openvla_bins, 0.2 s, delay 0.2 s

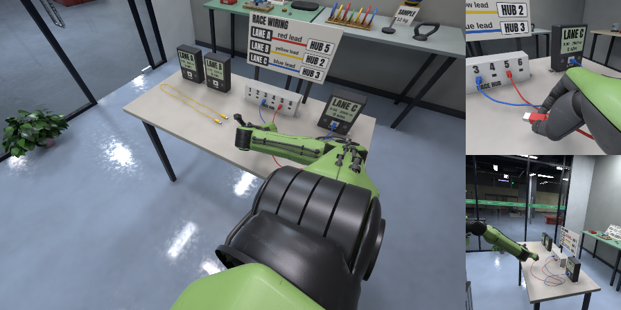R 126 -98 841, -5 3 100, 95 -32 5, 3, tips 17 34 124, 16 59 126, 6 45 63, -10 43 55. Base. Head -54 52. Camera 678, 0 -62 -78

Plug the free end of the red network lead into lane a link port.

128 128 128 128 128 128 0 128 128 128 128 128 128 128 128 128 128 128 128 150 128 127 128 128
